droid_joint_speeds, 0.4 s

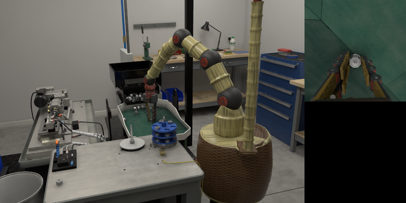R joints 43 34 17 88 1 41 -113, 496 -429 -29, 0 1 -100, 94 -34 0, 26. Torso joints 162. Base. Camera 275 1406 690, 11 -95 -31, -99 -10 -4

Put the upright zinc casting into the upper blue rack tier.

[0.00, -0.05, -0.02, 0.02, 0.00, 0.05, 0.00, 1.00, 0.000, 0.000, 0.000, 0.000]
